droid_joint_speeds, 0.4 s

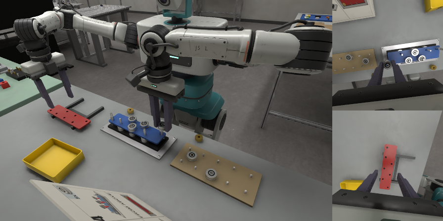R joints 123 57 -111 101 -72 94 -48, 445 -308 100, 0 0 -100, -100 2 0, 72. L joints 115 36 -96 114 112 -90 -104, 373 119 98, -1 -1 -100, -1 -100 1, 31. Torso joints 266. Base. Camera 741 391 492, -66 -46 -60, -54 84 -5

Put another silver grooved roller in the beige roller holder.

[0.00, 0.00, 0.00, 0.00, 0.00, 0.00, 0.00, 0.44, 0.05, 0.74, -0.04, 0.27, -0.07, -0.19, -0.43, 1.00, 0.001, 0.000, 0.000, 0.000]
